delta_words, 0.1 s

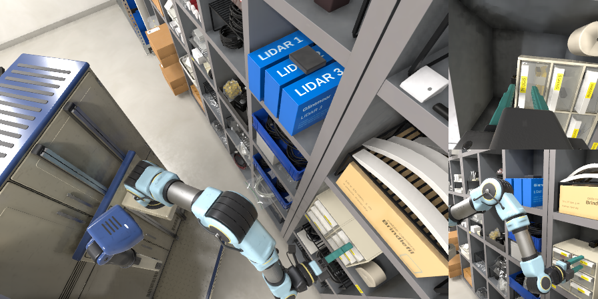R 290 898 119, 88 0 47, 0 100 0, 34. Camera 1927, -10 87 49, 99 12 0

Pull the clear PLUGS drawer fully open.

R right 6 up 1 away 3 tipaway 0
